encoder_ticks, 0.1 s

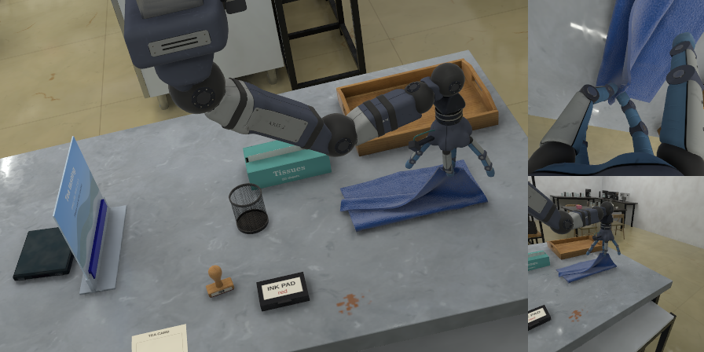R joints -11 42 64 1 -106 -52, 508 102 102, 0 0 -100, 46 89 0, 0, tips 0 -7 147, 98 0 142, 2 8 146, -89 0 145. Torso joints 512. Base. Camera 120 -1269 1320, -2 78 -63, 98 -12 -18
1918,2529,2774,2059,840,1451,0,0,-7,147,98,0,142,2,8,146,-89,0,145,512,0,0,2048

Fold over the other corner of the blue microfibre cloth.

1894,2553,2719,2048,884,1534,0,0,27,120,99,0,141,0,-34,106,-90,0,145,512,0,0,2048
